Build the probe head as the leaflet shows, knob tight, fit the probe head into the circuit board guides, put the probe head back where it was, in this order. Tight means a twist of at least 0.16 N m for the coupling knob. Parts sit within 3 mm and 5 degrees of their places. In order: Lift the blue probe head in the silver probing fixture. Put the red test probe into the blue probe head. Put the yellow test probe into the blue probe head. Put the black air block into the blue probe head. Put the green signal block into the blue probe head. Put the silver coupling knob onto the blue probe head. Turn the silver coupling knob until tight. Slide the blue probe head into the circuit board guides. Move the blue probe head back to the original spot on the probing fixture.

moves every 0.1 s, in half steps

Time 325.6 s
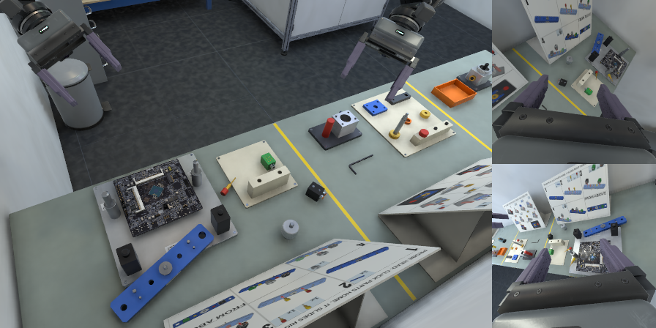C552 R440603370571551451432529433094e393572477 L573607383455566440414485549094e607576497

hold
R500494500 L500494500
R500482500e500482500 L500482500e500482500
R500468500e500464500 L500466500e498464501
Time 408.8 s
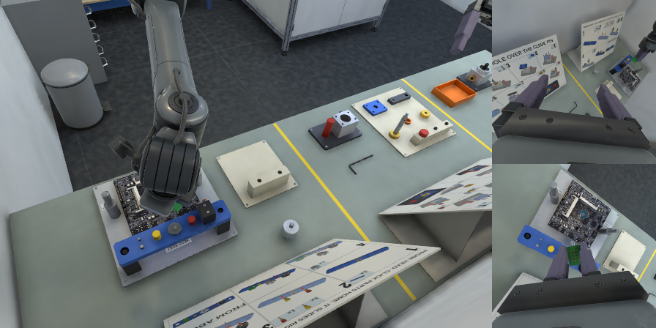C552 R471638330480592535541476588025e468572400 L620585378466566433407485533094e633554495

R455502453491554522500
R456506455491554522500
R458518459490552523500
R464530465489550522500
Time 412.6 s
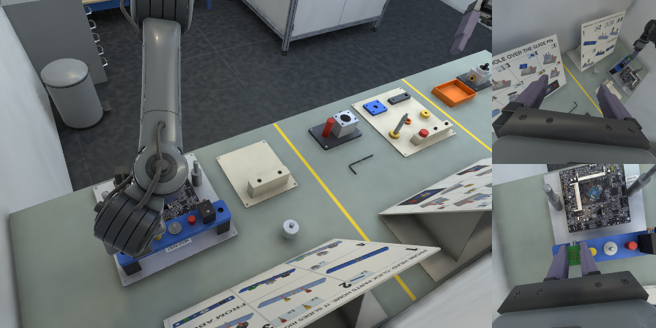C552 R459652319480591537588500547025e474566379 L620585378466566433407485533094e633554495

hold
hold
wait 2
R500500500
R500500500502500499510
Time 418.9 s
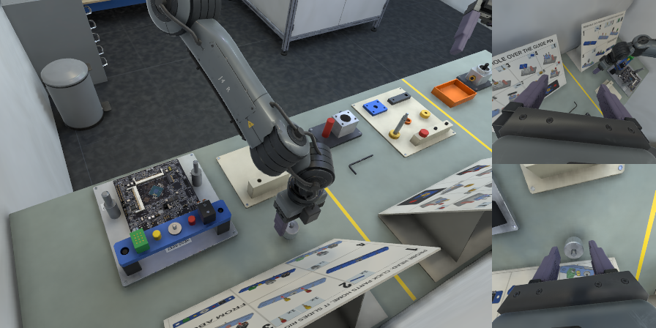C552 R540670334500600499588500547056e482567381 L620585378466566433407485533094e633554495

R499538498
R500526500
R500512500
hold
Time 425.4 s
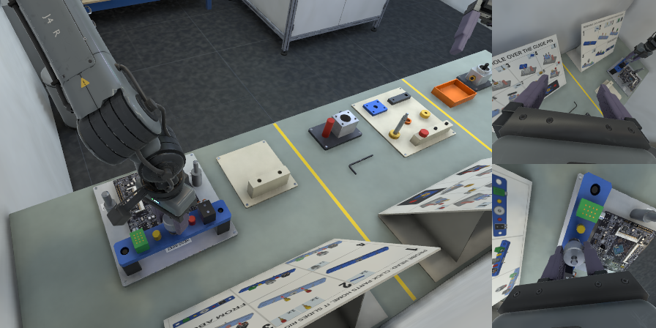C552 R476651325500600500415500553037e432539368 L620585378466566433407485533094e633554495

hold
hold
hold
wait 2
R501500502500526500500
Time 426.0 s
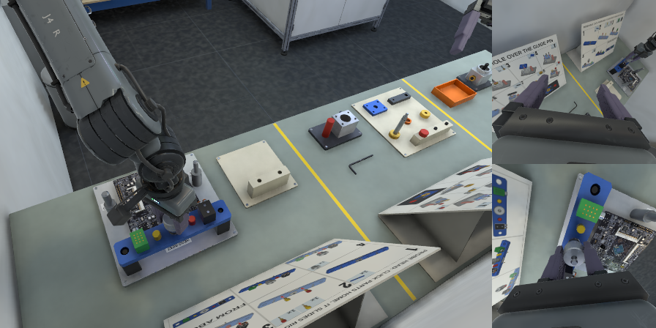C552 R476651325500600500415500553037e431539368 L620585378466566433407485533094e633554495

R501500502500554500500
R501500502500576500500
R502500499500592500500
R502500499500598500500
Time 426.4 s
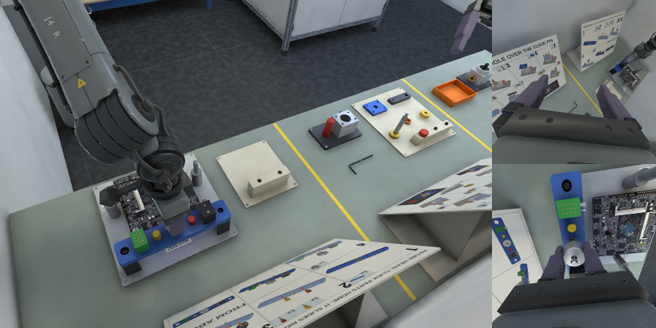C552 R476651325500600500456500590037e432543371 L620585378466566433407485533094e633554495

R502500499500600500500
R502500499500600500500
R502500499500600500500e515534533
R502500499500600500500
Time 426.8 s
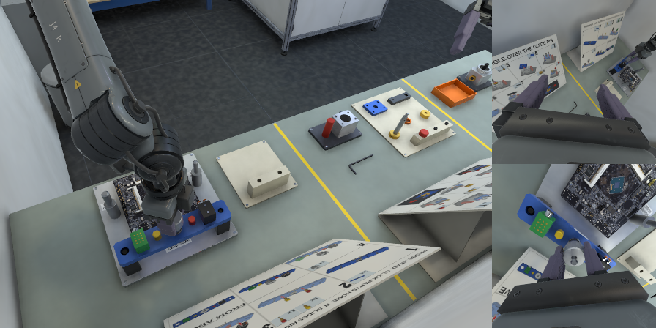C552 R476651325500600500531500595037e434549378 L620585378466566433407485533094e633554495

R501500497500600500500
R501500497500602500500
R501500497498602501500
R501500497498600501500
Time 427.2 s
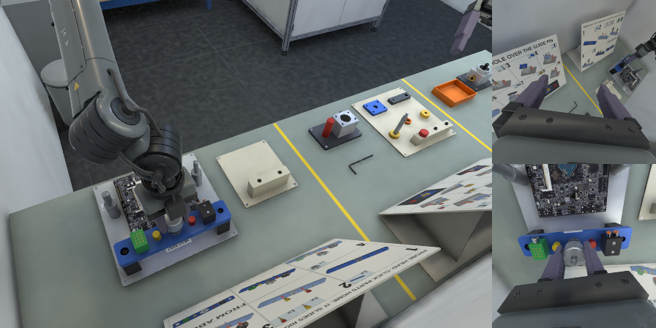C552 R476651325500600500589500546037e438556385 L620585378466566433407485533094e633554495

R501500497500600500500
R500500496500600500500
R500500496500600500500
R500500496500600500500
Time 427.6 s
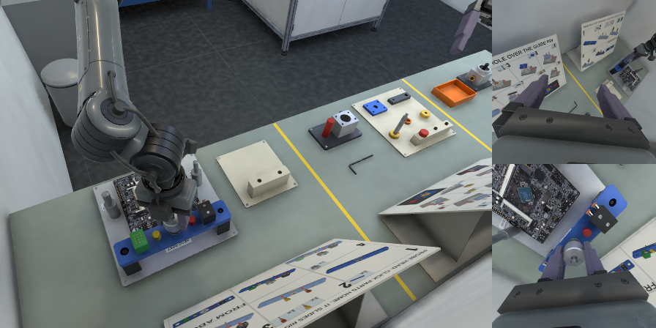C552 R476651325500600501596501471037e446563392 L620585378466566433407485533094e633554495

R498500496498600501500
R498500496498600501500
R498500496500600500500
R496500497500598500500
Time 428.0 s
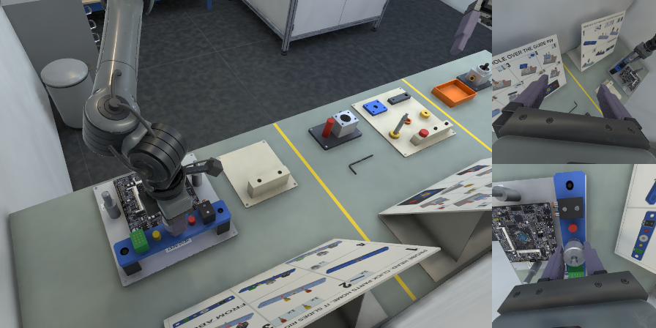C552 R476651325500600501548501413037e457569400 L620585378466566433407485533094e633554495

R496500497500600500500
R496500497500600500500
R496500497500600500500
R496500497500598500500e552510531
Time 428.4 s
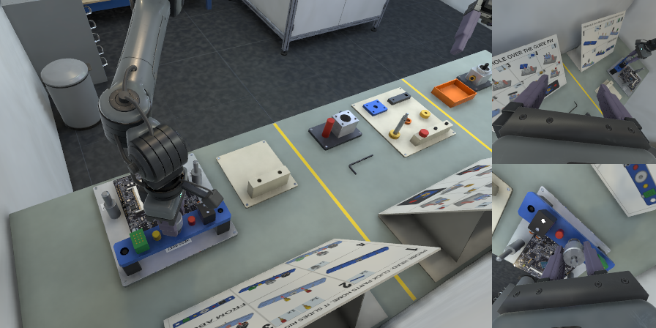C552 R476651325500600500473500404037e468573407 L620585378466566433407486533094e633554495

R497500499500594500510e554508531
R497500499500578500509
R498500501500556500500e533502512
R498500501499530498500
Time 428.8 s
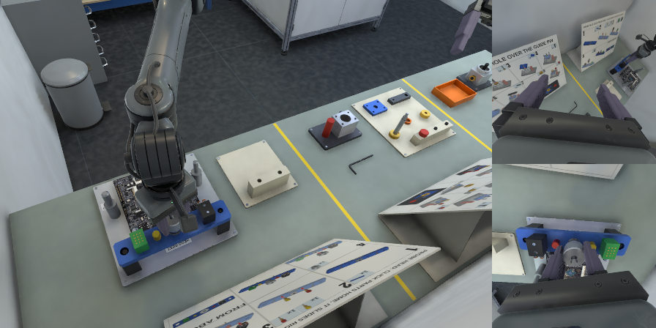C552 R476651325500600500424500436037e477574412 L620585378466566433407485533094e633554495

hold
hold
hold
hold
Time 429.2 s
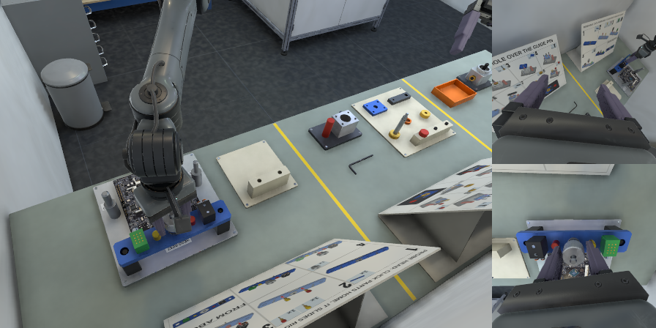C552 R476651325500600500421500439046e479574413 L620585378466566433407485533094e633554495

hold
R500500500500472500500
R500500500500444500500
R498500501500420500500
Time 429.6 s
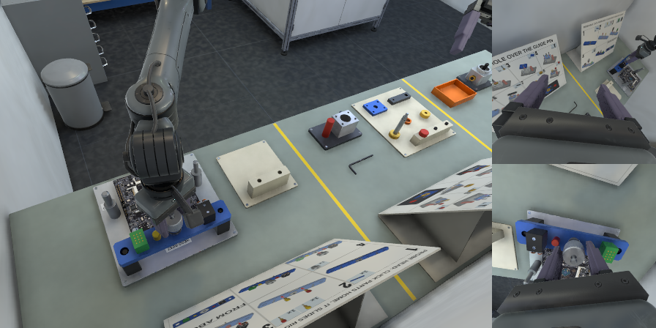C552 R476651325500600500442500418046e477574412 L620585378466566433407485533094e633554495

R500500500500404500500
R500500500500398500500e464496483
R499500498500396500500
R497500499500396500500
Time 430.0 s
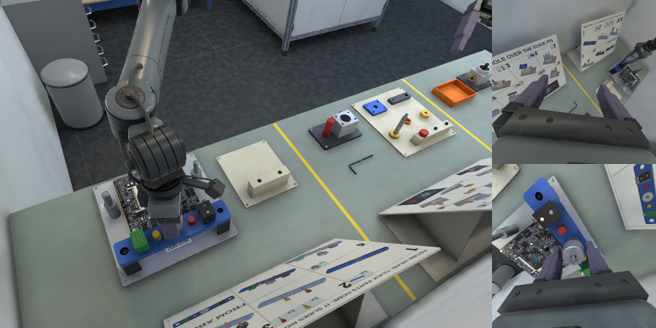C552 R476651325500600500518500402046e470573409 L620585378466566433407485533094e633554495

R502500499502398499500
R502500499502398499500
R500500500500398500500e447484467
R498500501500396500500
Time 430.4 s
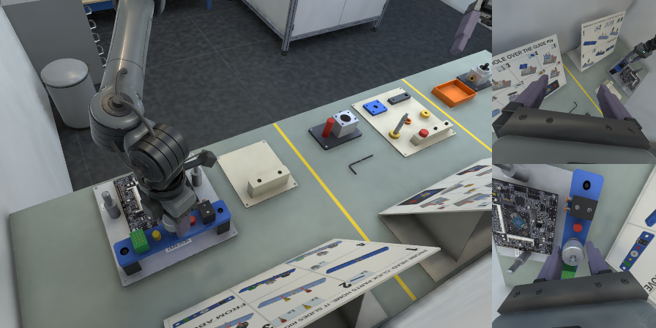C552 R476651325499600500583501445046e460570403 L620585378466566433407485533094e633554495

R498500501502396499500
R502500499502398499500
R500500500502398499500
R498500501502398499500
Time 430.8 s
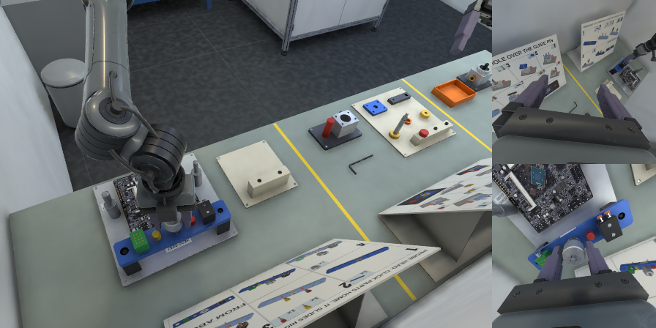C552 R476651325499600500598501522046e448565394 L620585378466566433407485533094e633554495

R500500500499398498500
R500500500499398498500
R500500500500396500500
R502498499500396500500
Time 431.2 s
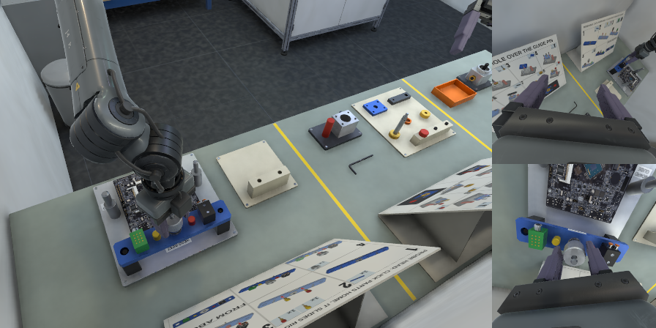C552 R476651325499600500552501585046e439557386 L620585378466566433407485533094e633554495

R502498499502398499500
R500500500502398499500
R499500498500396500500
R500500500500396500500
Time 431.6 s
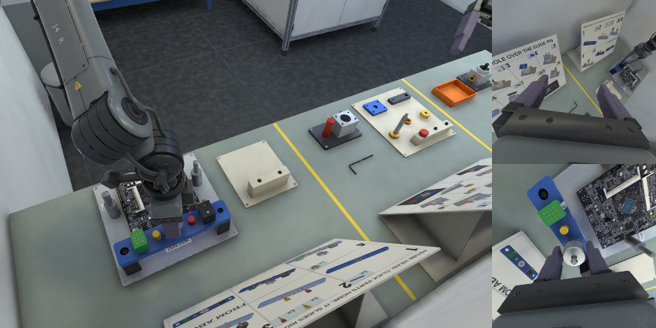C552 R476651325499600500475500597046e434549378 L620585378466566433407485533094e633554495

R502500499500396500500
R500500500500396500500e492474475
R500498500499396498500
R501500502500396500500
